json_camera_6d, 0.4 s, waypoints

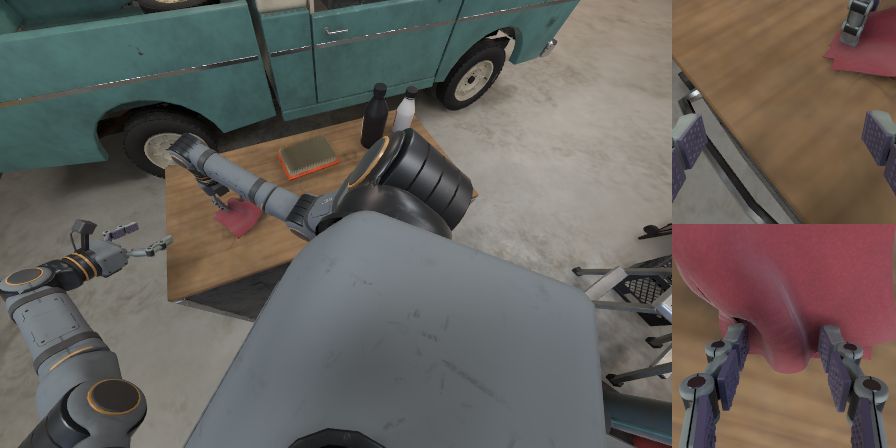R -333 -72 729, 3 42 91, -78 57 -24, 52. L -495 21 610, 29 -44 85, 94 29 -17, 106. Camera 636, 0 -47 -88
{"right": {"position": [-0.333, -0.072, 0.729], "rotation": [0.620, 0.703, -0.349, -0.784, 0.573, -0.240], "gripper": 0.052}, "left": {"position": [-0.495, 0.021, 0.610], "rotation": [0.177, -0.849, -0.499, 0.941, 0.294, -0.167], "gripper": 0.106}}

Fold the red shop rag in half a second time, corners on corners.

{"right": {"position": [-0.332, -0.071, 0.732], "rotation": [0.619, 0.704, -0.348, -0.785, 0.573, -0.236], "gripper": 0.057}, "left": {"position": [-0.495, 0.020, 0.611], "rotation": [0.177, -0.852, -0.493, 0.941, 0.293, -0.170], "gripper": 0.106}}
